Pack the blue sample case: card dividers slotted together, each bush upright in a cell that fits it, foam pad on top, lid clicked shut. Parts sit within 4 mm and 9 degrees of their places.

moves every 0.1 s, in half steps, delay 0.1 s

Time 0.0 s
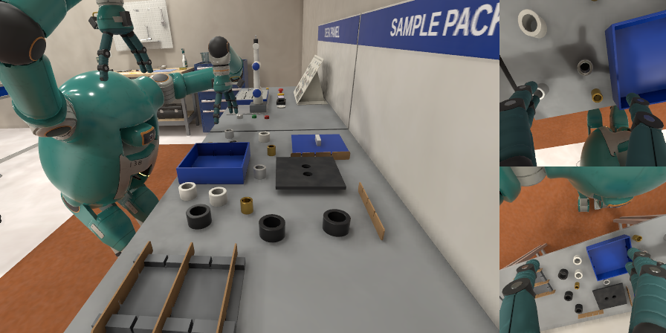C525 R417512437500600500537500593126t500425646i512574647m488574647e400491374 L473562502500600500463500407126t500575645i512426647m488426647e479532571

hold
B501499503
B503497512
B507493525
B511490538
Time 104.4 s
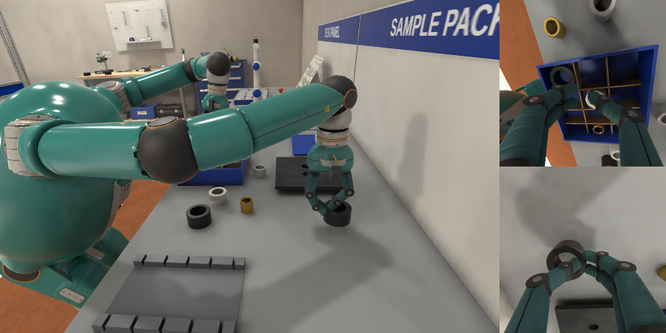C525 R535577374500600500401500510001t500490644i512508646m488508646e469530340 L465572473484599501590515459014t500516645i512485646m488485646e439524538

R455442572502500501500e501474511 L510506594492558494500e448506561
R443472593500500503500e502490513 L511510593492558494500
R438490602e507498519 L512508591492556494500
R436502603e512502529 L509506591494556495500
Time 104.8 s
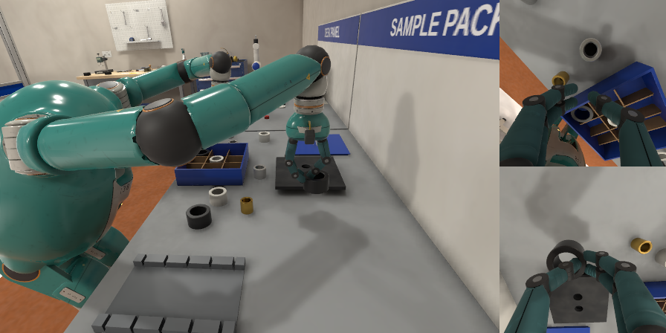C525 R525569389500600500401500510001t500490644i512508646m488508646e469526342 L467573491488599501569509428014t500516645i512485646m488485646e430525548

R437502606500498503500e513500537 L511504593495558493500
R435504608e515498547 L510510594495558493500
R435500608 L511510596495558493500
R437500606502500501500 L508510596497558495500
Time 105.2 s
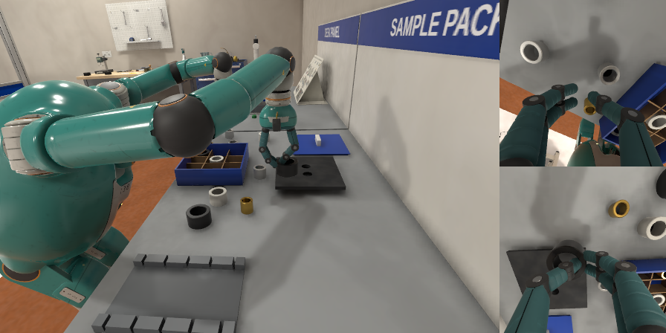C525 R510570415499600500400499509001t500490644i512508646m488508646e473526353 L470575514493600500528502404014t500516645i512485646m488485646e415527559

R438504605 L508510593498558493500
R438502605 L509506589498556493500
R435500602502500501500e508494575 L508504580498548493500
R435500602e504494579 L507504566500542494500
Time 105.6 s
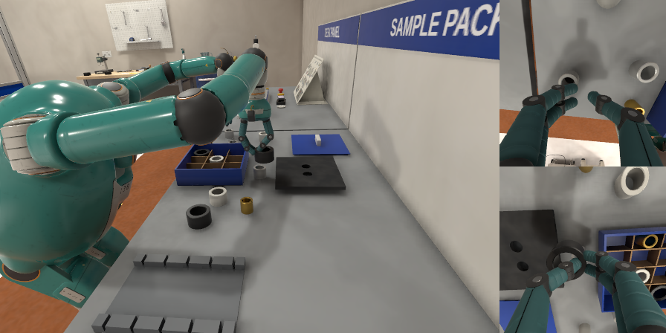C525 R496570438498600500400498509001t500490644i512508646m488508646e475526368 L472576533498600500489500401014t500516645i512485646m488485646e405527564

R436502603e499492585 L504504548500530497500
R436502603500498503500 L504502529501520498500
R442500597 L503500515501510498500
R447502588
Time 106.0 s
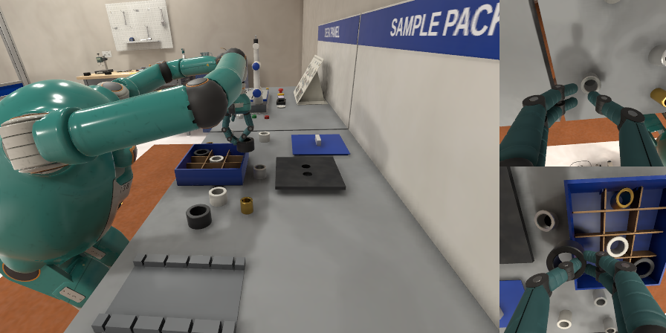C525 R484571457497600500400497509001t500490644i512508646m488508646e475525382 L473577540500600500473500404014t500516645i512485646m488485646e403526564

R460500566 L500500500
R474500541
R489500519
hold
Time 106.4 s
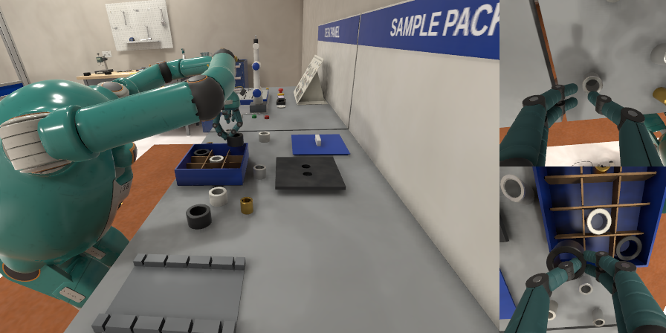C525 R476571470497600500400497509001t500490644i512508646m488508646e472525397 L473577541500600500473500404014t500516645i512485646m488485646e402527565

R500500500
hold
hold
R500514500503500500500 L501510498
R502528501 L501520498t500497499i500503499m500502499
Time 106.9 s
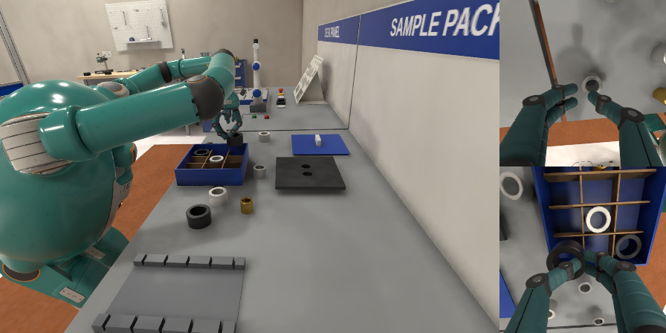C525 R476572470497600501400497508001t500490644i512508646m488508646e472526396 L473578540500600500473500404014t500516645i512485646m488485646e403527565

R507530504 L501524498t500499500i500501500m500501500
R509526508e500510503 L501522498t500497499i500503499m500502500
R506526505e500508503 L498522499t500493498i500505499m500505499
R502526501e501510498 L500520500t500501501i500500501m500500501
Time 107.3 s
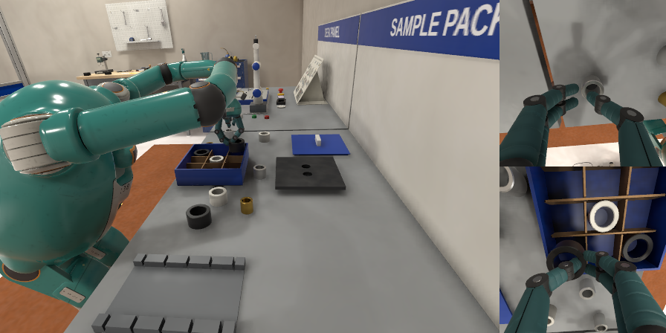C525 R478578471497600502400497509001t500490644i512508646m488508646e472529397 L473582540500600500473500404010t500514645i512487646m488487646e403528565

R498524499 L500516500i500498501
R498526499 L500520500
R500518497 L500514500
R498514499 L500512500m500499500
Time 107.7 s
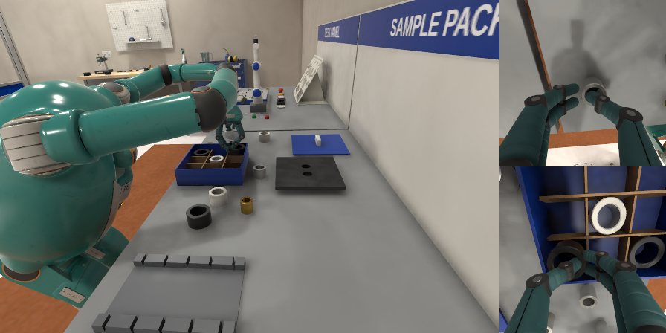C525 R477583471497600501400497508001t500490644i512508646m488508646e473532396 L473587540500600500473500404012t500515646i512486647m488487647e403530565

R498506499 L500506500
hold
R500500500
hold
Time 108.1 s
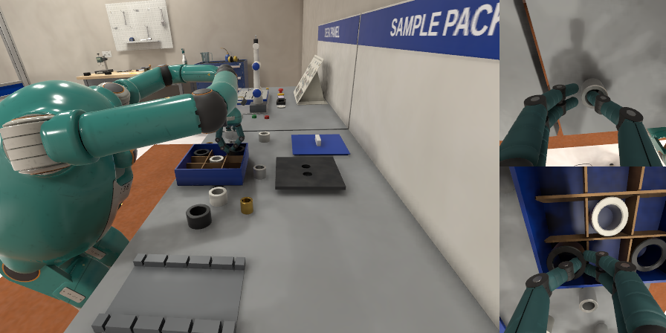C525 R477584471497600502400497509001t500490644i512508646m488508646e473532396 L473587540500600500473500404012t500515646i512486647m488486647e403530565

hold
hold
Rt500517491i500486493m500484492 Lt500495500i500504500m500505500
Rt500506497i500495498m500494498 Lt500494500i500505500
Rt500499500i500501500m500501500 Lt500494500i500505500m500506500
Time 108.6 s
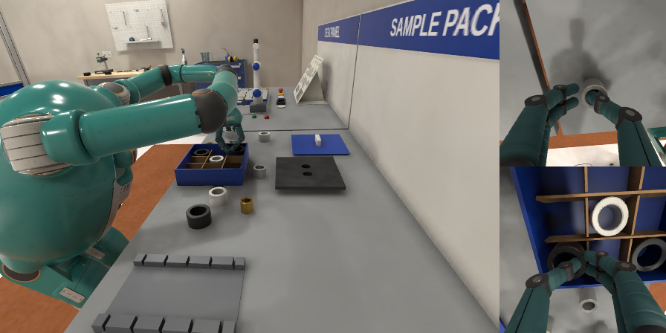C525 R477584471497600502400497509002t500489645i512508646m488508646e473532396 L473587540500600500473500404006t500512646i512489647m488489647e403530565

Rt500498500i500502500m500502500 Lt500494500i500506500m500506500
Rt500498500i500504500m500504500 Lt500497500i500506500m500506500
Rt500498499i500505500m500505500 Lt500494497i500504498m500504498
Rt500496500i500508501m500508501 Lt500485491i500511494m500511493
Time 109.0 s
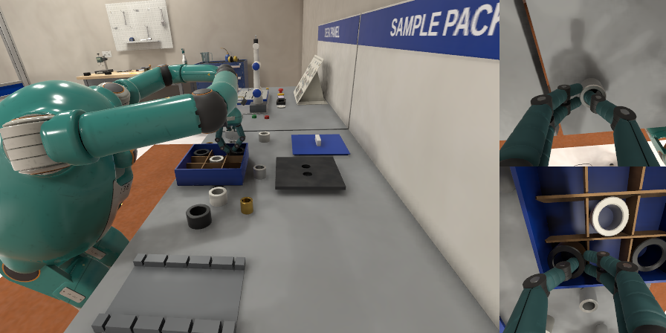C525 R477584471497600502400497509008t500486645i512511646m488511646e473532396 L473587540500600500473500404000t500509647i512492648m488492648e402530565

Ri500508501m500508501 Lt500476485i500517490m500518490
Lt500475485i500519490m500519490
Ri500501500m500501500 Lm500519490
hold
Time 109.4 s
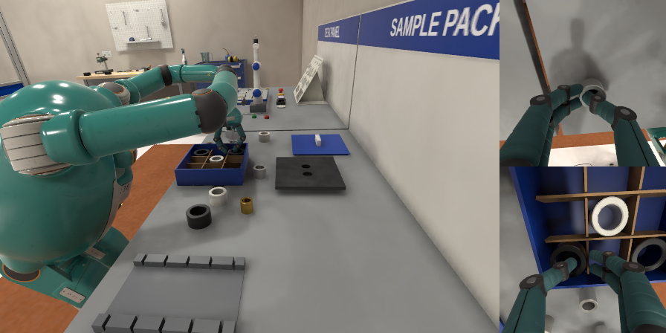C525 R477584471497600502400497508018t500482645i512517646m488517647e473532396 L473587540500600500473500404000t500507645i512493646m488493646e402530565

Li500519490
R500498500
R500484500
R500466497500502500500
R499450486500506500500 L500496500
R495446469500514500500 L500490500
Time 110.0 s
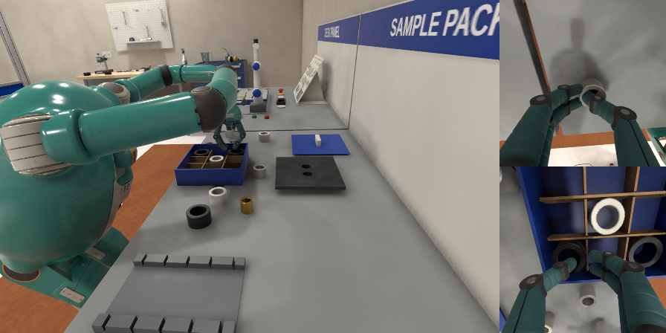C525 R477579470497600502401497510018t500482645i512517646m488517647e473529395 L473587540500600500473500404000t500507645i512493646m488493646e403530565

R490458444500526500500 L501468498
R486478420497536500500e512482421 L500444494500502500500
R484494408497542500500 L499426470497512500500
R482502406499544502500 L499422439496526499500
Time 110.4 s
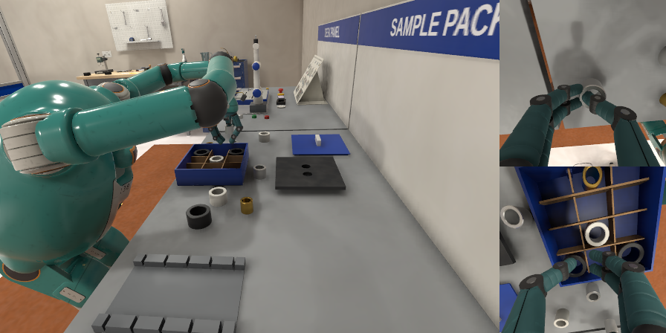C525 R475572457498600502405497530018t500482645i512517646m488517647e475525380 L473579539500600500471500404000t500507645i512493646m488493646e403527564

R484508408499544502500 L498446407496540499500e535486483
R485508409497542500500 L494478383496550499500
R485508409497542500500e488492412 L493496371493554499500
R484506408497542500500 L493500371491554498500
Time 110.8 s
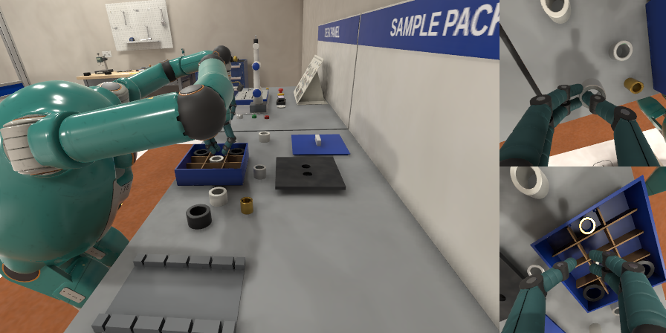C525 R471573437499600502419498559018t500482645i512517646m488517647e474525360 L472570518501600496443497418000t500507645i512493646m488493646e413526560

R482508406499542502500 L493502371493554496500
R481508408499542502500 L495504370493554496500
R484506408497542500500 L496502368492554494500
R482508406497542500500 L495502370492554494500e571508440
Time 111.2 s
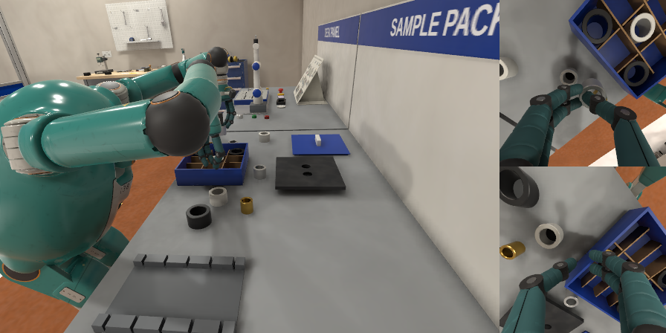C525 R468575420499600502439498579018t500482645i512517646m488517647e470525345 L471570493501600492418496443000t500507645i512493646m488493646e424529554

R482508409499542502500 L495502373492552494500
R481506414500542500500 L493502374492552494500
R485506425497536500500 L492504379494550492500
R489504436497530500500 L495500388494546492500
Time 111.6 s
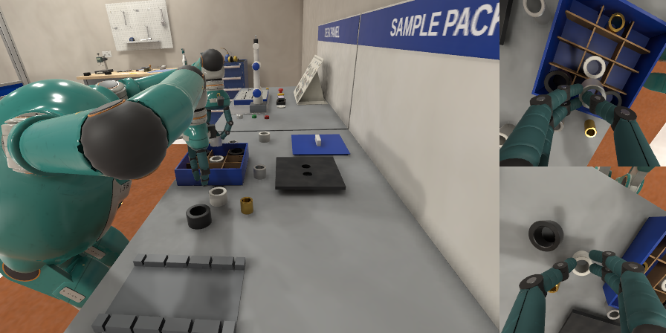C525 R463576398500600501470499595018t500482645i512517646m488517647e456523322 L469571462501599486401499485000t500507645i512493646m488493646e442531535

R492504454500522500500 L497502417495534493500
R495502472500514500500 L498502446495522496500
R498500487 L498502475497512497500
hold
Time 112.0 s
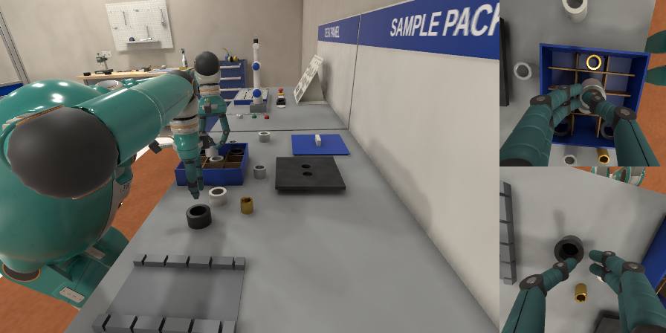C525 R462577389500600501484499599018t500482645i512517646m488517647e449522315 L469571446502599483400503507000t500507645i512493646m488493646e448533526

L500500500
hold
hold
hold
R500506500 L500514500
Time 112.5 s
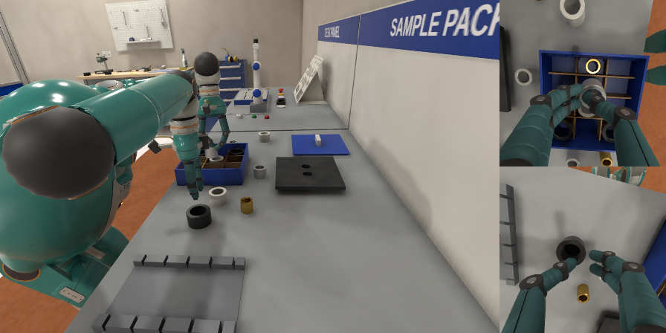C525 R462577389500600500484500599018t500482645i512517646m488517647e449522315 L468571445502598482400503509000t500507645i512493646m488493646e448533525

R502514501 L500528500498498499500
R500518503 L500532500
R499520502 L500524500e499506504
R498518499e498502499 L498518499
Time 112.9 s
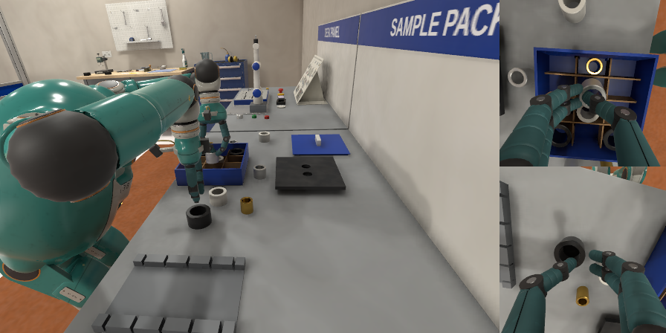C525 R462580389500600500484500599018t500482645i512517646m488517647e450523315 L468577445502598481400504508000t500507645i512493646m488493646e448536526

R500516497 L500512500
R502512501 L502506504
R500514500 L501506508t500477486i500520489
R500512500 L500510503508500499500
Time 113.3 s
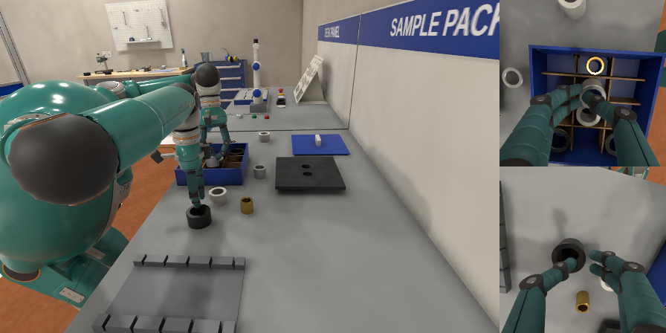C525 R462584389500600500484500599018t500482645i512517646m488517647e450524315 L469579446503598482400504508000t500507645i512493646m488493646e448536527

R500512500 L498514496515500497500
R500514500 L495518490516500490500
R500514500 L492522491515500482500
R500510500 L491520492514500480500
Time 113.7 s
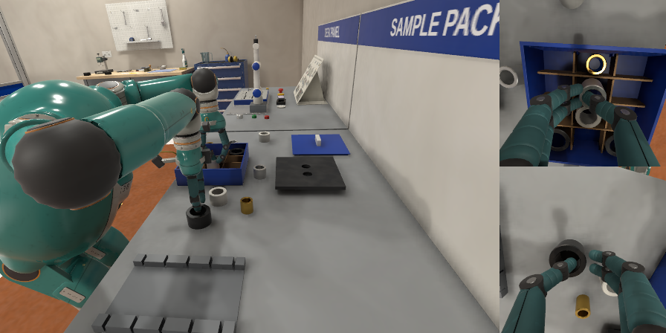C525 R462586389500600500484500599018t500482645i512517646m488517647e450525315 L468583445510599493401510509000t500507645i512493646m488493646e450535522

R500508500 L492516494510498485500
L495508496506498492500
L498502499503500497500
hold
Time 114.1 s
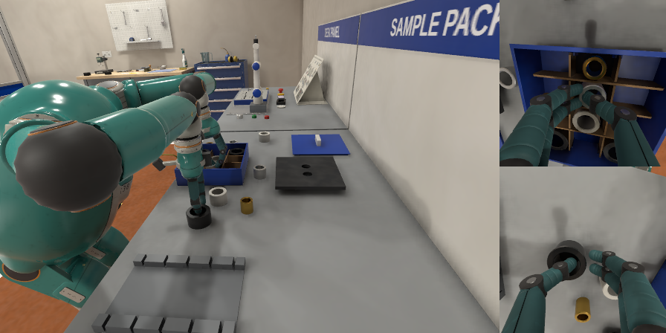C525 R462587389500600500484500599018t500482645i512517646m488517647e450525315 L467585444517599498402517509000t500507645i512493646m488493646e451535519

hold
Rt500504500i500495500m500495500 Lt500488494i500510495m500510496
Lt500499500i500501500m500501500
Rt500505500i500495500m500495500 Lt500501500i500499500m500499500
Rt500504500i500495500m500495500 Lt500502500i500498500m500497500
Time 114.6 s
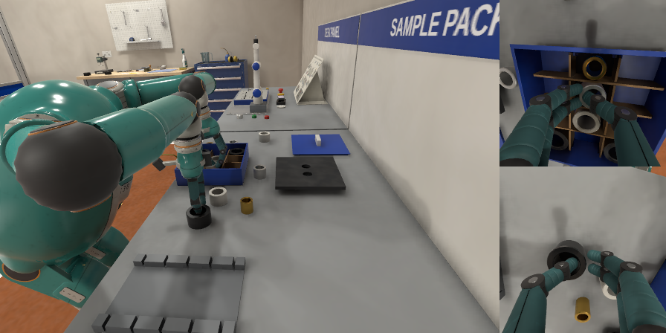C525 R462587389500600500484500599011t500486645i512513647m488513647e450525315 L467585444517598498402517509000t500509645i512491647m488492647e451535519

Rt500504500i500495500m500495500 Lt500503499i500497499m500496499
Rt500505500i500495500m500494500 Lt500505500i500496500m500495500
Rt500501500i500499500m500498499 Li500496500
Rt500510495i500493496m500492496
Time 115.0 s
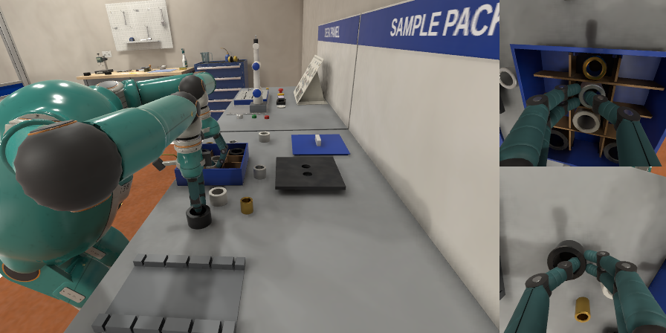C525 R462587389500600500484500599005t500488646i512510647m488510648e450525315 L467585444517598498402517509007t500512645i512488646m488488646e451535519

Rt500519490i500486493m500484492 Lt500502500i500499500
Rt500525485i500481490m500479489
Rm500480490 Lt500502500
Ri500481491m500480490
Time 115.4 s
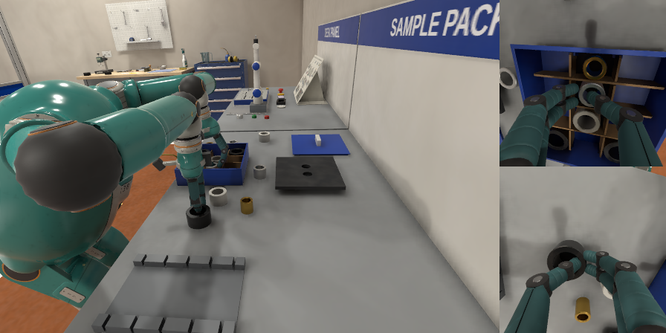C525 R462587389500600500484500599002t500490645i512508646m488509646e450525315 L467585444517599498402517509012t500514645i512486646m488486647e451535519

L500492500
L500474500
R500496500 L504454508
R500494500 L512440523499498502500
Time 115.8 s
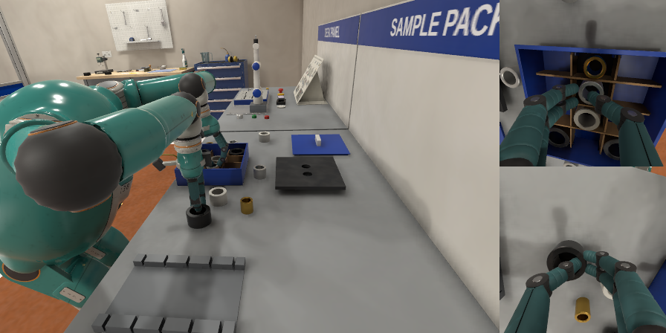C525 R462588389500600500484500599001t500490645i512508646m488509646e450525315 L467582444517598498402517509013t500516645i512486646m488486647e451533519

R499480502 L526444543500494503500t500499500
R499458502 L542466564500492506500
R501436514500490500500 L549488578500490506500
R503420539499470502500 L551500585498488506500
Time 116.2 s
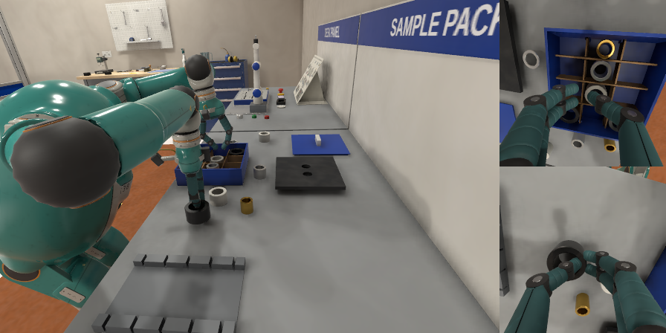C525 R462581389500600500483500599001t500490645i512508646m488509646e450523316 L474572455514599498401515504012t500515645i512486646m488486647e446528528

R502430569500448503500 L553506586499490504500
R499460591500430506500e569492592 L553508586500490506500
R500486602500420506500 L553510583500490506500
R500498605503418505500 L553510583499488504500
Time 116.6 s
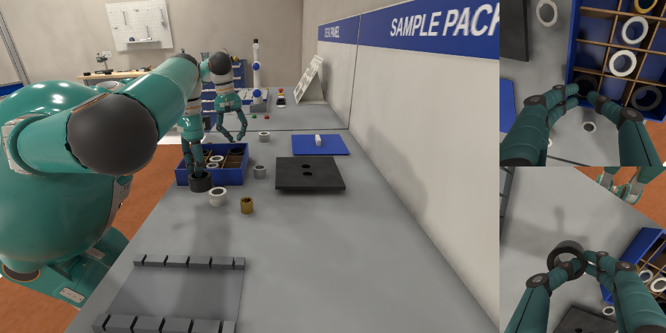C525 R462569402498600500451499587001t500490645i512508646m488509646e460521328 L484573471511599499401511497012t500515645i512486646m488486647e442530536

R502502606503418505500 L554508588499488504500
R502502606503418505500 L554506588500490506500
R500502605506416505500e532518608 L556508586502490504500
R502502603508418506500e520512603 L553508583502490504500
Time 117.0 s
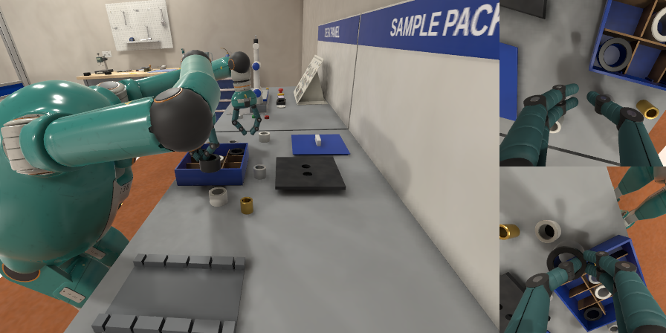C525 R462569425493600499410494542001t500490644i512508646m488509646e473525353 L495574490506600498401506489012t500515645i512486646m488486647e438532540

R500504605509418505500 L553506583502490504500
R501502608509418505500 L553506583502490504500
R503504605509420505500 L549510578502490504500
R504502598510424506500e491506592 L543506570500490503500
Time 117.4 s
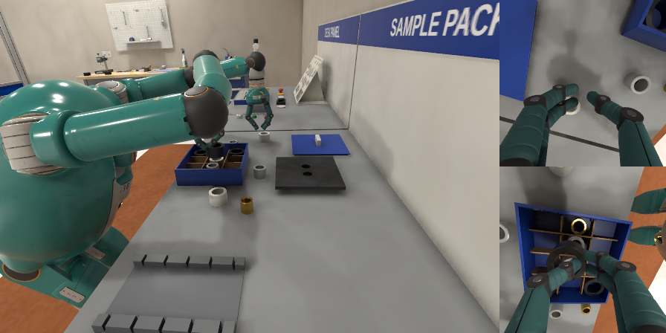C525 R462570448489599499402489482001t500490644i512508646m488509646e476528376 L507576508502600499402502481012t500515645i512486646m488486647e439532539

R501502579510438503500e486486572 L533504554500492503500
R500500555509456502500e487480549 L523504535502496501500
R500498531506474500500 L513498519
R501502511503490500500 L505502507
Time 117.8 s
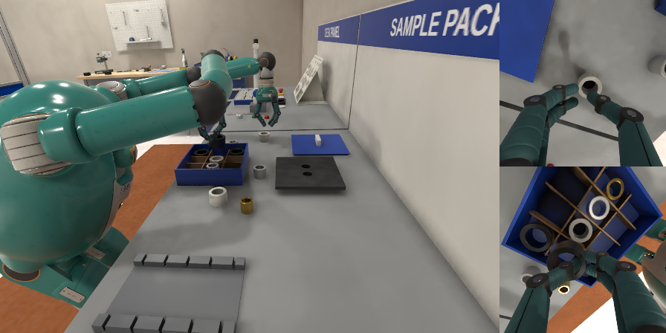C525 R463570467485599498423488438001t500490644i512508646m488509646e473526394 L514577520500600499403499476012t500515645i512486646m488486647e442532535

hold
hold
L500500500500498500500
hold
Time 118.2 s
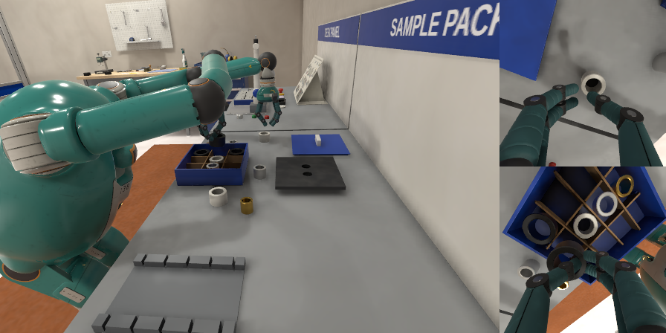C525 R463570467486599499424488436001t500490644i512508646m488509646e473527394 L515577521500600500403500476012t500515645i512486646m488486647e442532535

hold
R501514498 L498506499t500502500i500498500m500498500
R503528500499500502500 L498512499
R502530504 L501518498
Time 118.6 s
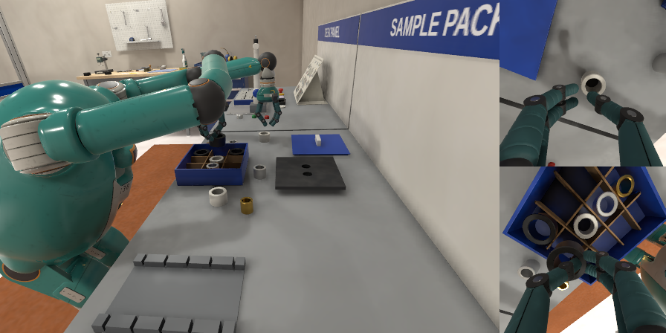C525 R463571467486599499424488436001t500490644i512508646m488509646e473527394 L515578521500600500403500475013t500515645i512486646m488486647e442532535

R501524508 L501520498
R500518506 L498518499
R502514501 L498514499
R504508501 L500514500
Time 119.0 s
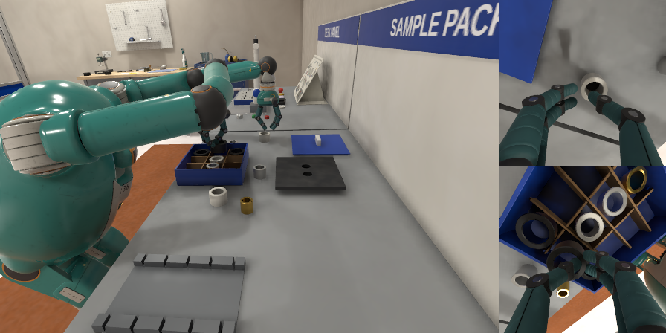C525 R463577468485599498424487436001t500490644i512508646m488509646e473531395 L515582521500600500403500475016t500517645i512484646m488484647e442534535

R507506501 L500514500
R503510500500500494500 L500512500
R496516499499500489500 L500512500
R493516499499500486500 L500512500
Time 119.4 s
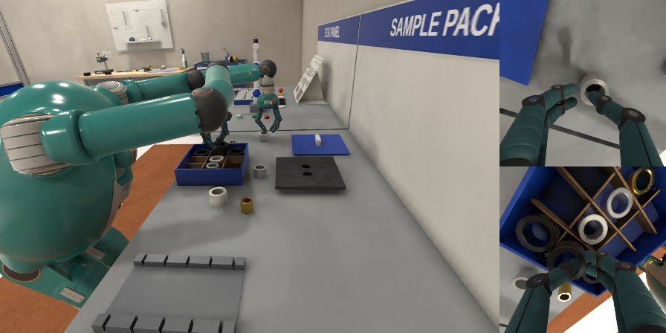C525 R464579468486599498424488436001t500490644i512508646m488509646e473532395 L515584521500600500403500475016t500517645i512484646m488484647e442535536

R493516499500500487500 L498512499
R494514498501500490500 L500510500
R496510499498500493500 L500508500
R497504500498500496500
